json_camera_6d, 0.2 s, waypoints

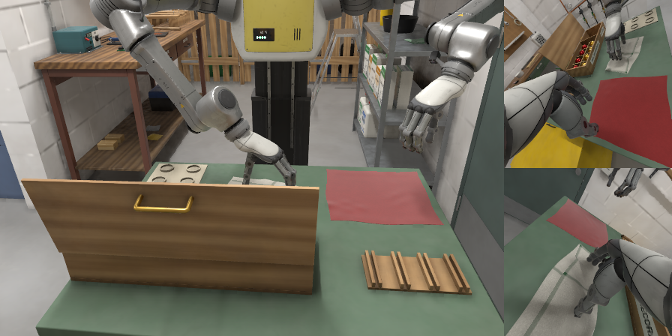R 40 37 999, 6 87 48, 95 10 -29, 98, tips 9 -6 134, 25 108 136, 7 108 136, -11 108 132. L 382 -63 897, 3 88 47, 85 -27 46, 50, tips 13 -18 134, 25 -83 135, 6 -84 135, -11 -85 132. Base. Camera 539, -3 -88 -47
{"right": {"position": [0.040, 0.037, 0.999], "rotation": [0.305, -0.477, 0.824, 0.951, 0.098, -0.294], "gripper": 0.098, "thumb": [0.009, -0.006, 0.134], "index": [0.025, 0.108, 0.136], "middle": [0.007, 0.108, 0.136], "ring": [-0.011, 0.108, 0.132]}, "left": {"position": [0.382, -0.063, 0.897], "rotation": [-0.530, -0.385, 0.755, 0.847, -0.271, 0.457], "gripper": 0.050, "thumb": [0.013, -0.018, 0.134], "index": [0.025, -0.083, 0.135], "middle": [0.006, -0.084, 0.135], "ring": [-0.011, -0.085, 0.132]}, "base": [0.000, 0.000, 0.000]}

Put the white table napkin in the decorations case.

{"right": {"position": [0.040, 0.038, 0.999], "rotation": [0.309, -0.475, 0.824, 0.949, 0.103, -0.296], "gripper": 0.099, "thumb": [0.009, -0.006, 0.134], "index": [0.025, 0.109, 0.136], "middle": [0.007, 0.109, 0.135], "ring": [-0.011, 0.109, 0.132]}, "left": {"position": [0.382, -0.063, 0.897], "rotation": [-0.531, -0.385, 0.755, 0.847, -0.271, 0.457], "gripper": 0.050, "thumb": [0.013, -0.017, 0.134], "index": [0.025, -0.083, 0.135], "middle": [0.006, -0.085, 0.135], "ring": [-0.011, -0.084, 0.132]}, "base": [0.000, 0.000, 0.000]}
